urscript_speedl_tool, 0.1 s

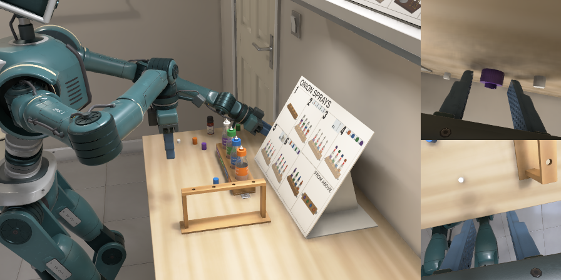R -126 545 1074, 0 100 0, 17 0 -99, 39. L 192 706 1475, 81 59 0, 0 0 100, 44. Base. Camera 1575, -2 44 90, 100 4 0

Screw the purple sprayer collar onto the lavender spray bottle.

speedl(in_tool([0.000, 0.000, 0.000, 0.00, 0.00, 0.00]), a=5) # right
rq_move(165) # right
speedl(in_tool([-0.001, 0.002, 0.006, 0.00, 0.00, 0.00]), a=5) # left
rq_move(154) # left
set_base([0.000, 0.000, 0.00])
